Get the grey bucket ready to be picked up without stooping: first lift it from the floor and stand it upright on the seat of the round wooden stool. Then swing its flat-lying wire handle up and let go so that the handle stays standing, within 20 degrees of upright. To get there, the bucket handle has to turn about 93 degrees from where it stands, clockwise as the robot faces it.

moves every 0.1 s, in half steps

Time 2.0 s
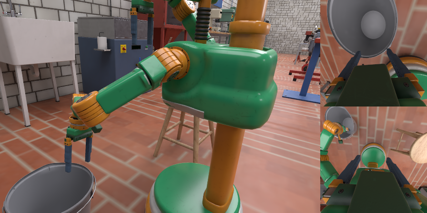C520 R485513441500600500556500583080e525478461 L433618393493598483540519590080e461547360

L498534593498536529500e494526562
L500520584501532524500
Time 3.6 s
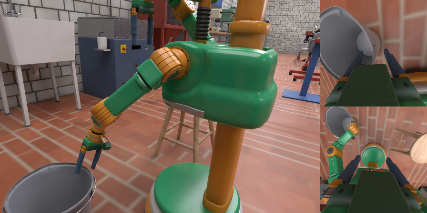C520 R485513441500600500556500583080e525477461 L429640413469594486557530576064e465558380

L489534494
L491524495
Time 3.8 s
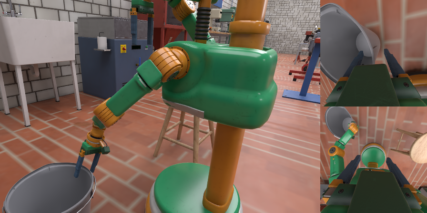C520 R485513441501600500556500583080e525477461 L428644412469594487557530576064e466559382

hold
hold
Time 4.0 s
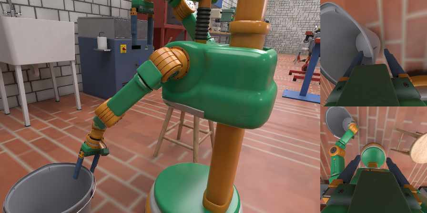C520 R485513441501600500556500583080e525477461 L428645412469594487557530576064e467559383

hold
L500500500502500501460
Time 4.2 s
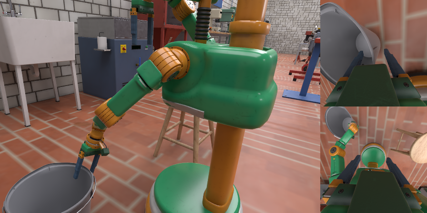C520 R485513441501600500556500583080e525477461 L428645412469594487557530576064e467559383

L500500500502500501460
L502498501499500502460
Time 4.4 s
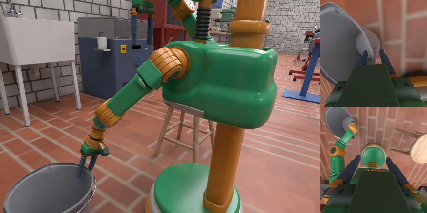C520 R485513441501600500556500583080e525477461 L428645412468594487557530576026e467560383

L502498501499500502463
L500500500500500500500
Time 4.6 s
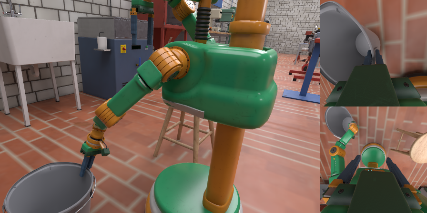C520 R485513441501600500556500583080e525477461 L428645412468594487557530577010e467560383

hold
hold
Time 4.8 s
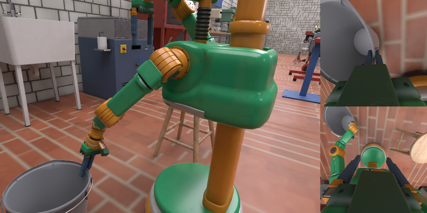C520 R485513441501600500556500583080e525477461 L428645412469594488557529577009e467559383

hold
L503488500
